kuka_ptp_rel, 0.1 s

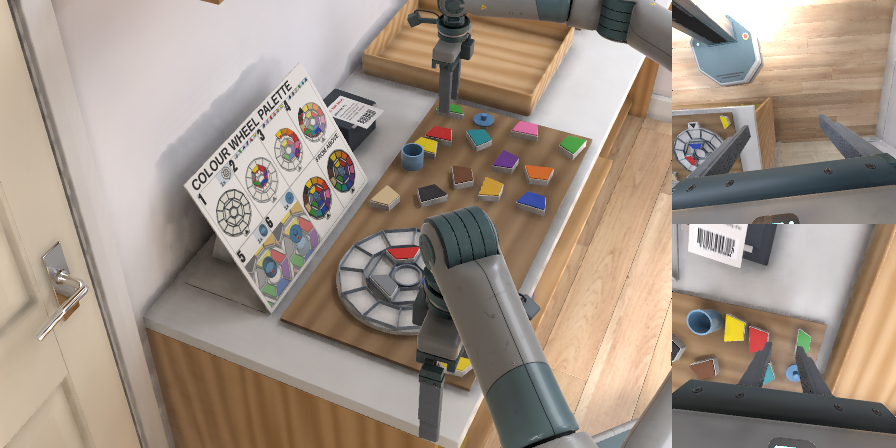R joints 75 53 -72 71 -100 93 17, 679 -501 78, -1 1 -100, -2 -100 -1, 44. L joints 117 78 -85 122 -68 113 -132, 404 446 334, 0 0 -100, 0 100 0, 128. Torso joints 658. Base. Camera 236 1160 1302, 29 -67 -68, -93 -38 -3

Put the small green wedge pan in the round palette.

R: PTP_REL {A1 -0.30, A2 -0.13, A3 -0.09, A4 -1.23, A5 -0.13, A6 -0.46, A7 -1.40}
